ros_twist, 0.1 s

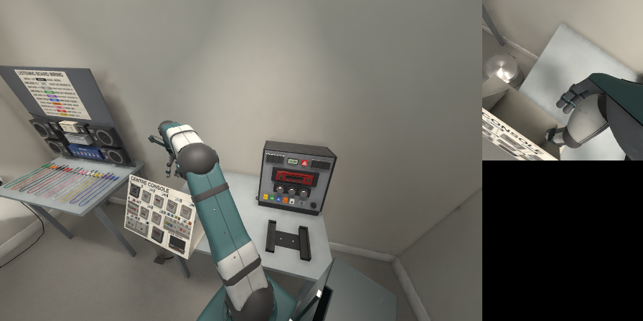R 640 -140 293, -9 56 -82, 24 -79 -57, 40, tips 15 20 124, 21 74 126, 4 74 125. Base. Head -50 36. Camera -3 106 808, 52 -62 -58, -77 -64 0

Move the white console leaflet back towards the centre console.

twist: {linear: {x: 0.038, y: 0.142, z: -0.030}, angular: {x: 0.08, y: 0.19, z: 0.14}}
gripper: {position: 0.040}
thumb: {thumb_x: 0.000, thumb_y: 0.000, thumb_z: 0.000}
index: {index_x: 0.000, index_y: 0.000, index_z: 0.000}
middle: {middle_x: 0.000, middle_y: 0.000, middle_z: 0.000}
cmd_vel: {linear: {x: 0.000, y: 0.000}, angular: {z: 0.00}}
head: {pan: 0.00, tilt: 0.00}
